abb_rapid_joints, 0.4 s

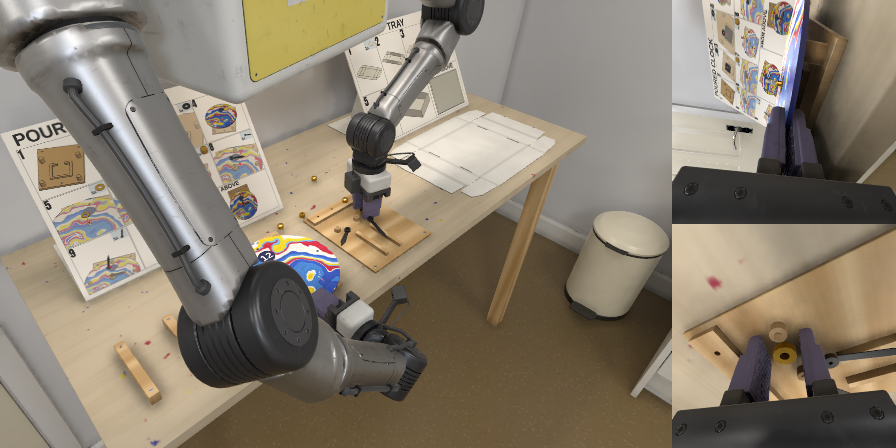R joints -20 59 -74 123 -7 -63 23, -9 -264 19, 0 0 -100, -88 47 0, 30. L joints -38 8 -67 55 -139 -90 46, -84 19 28, 97 -22 0, 0 0 -100, 4. Torso joints 542. Base. Camera -399 448 624, 43 -65 -63, -83 -56 1
T_ROB_R: MoveAbsJ [-20.2,58.5,-73.9,122.9,-6.8,-62.5,22.9], vmax, fine, tool0;
T_ROB_R: g_MoveTo 29.6;
T_ROB_L: MoveAbsJ [-37.8,7.9,-67.5,55.2,-138.9,-90.4,46.2], vmax, fine, tool0;
T_ROB_L: g_MoveTo 3.9;
Set_torso [542.1];
Set_base [0.0,0.0,0.0];

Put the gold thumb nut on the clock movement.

T_ROB_R: MoveAbsJ [-20.1,58.6,-74.0,122.9,-6.8,-62.5,22.5], vmax, fine, tool0;
T_ROB_R: g_MoveTo 0.0;
T_ROB_L: MoveAbsJ [-37.7,7.9,-67.5,55.3,-139.0,-90.3,46.4], vmax, fine, tool0;
T_ROB_L: g_MoveTo 0.0;
Set_base [0.0,0.1,0.0];
